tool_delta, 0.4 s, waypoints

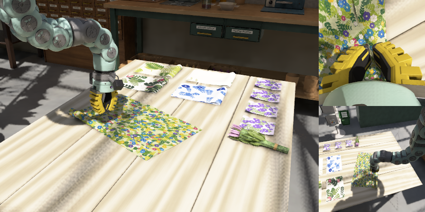R -168 448 896, -6 99 -8, -69 -10 -72, 5. Camera 513, 1 44 90, 100 -2 0

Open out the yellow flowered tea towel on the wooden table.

R551467525511497499501
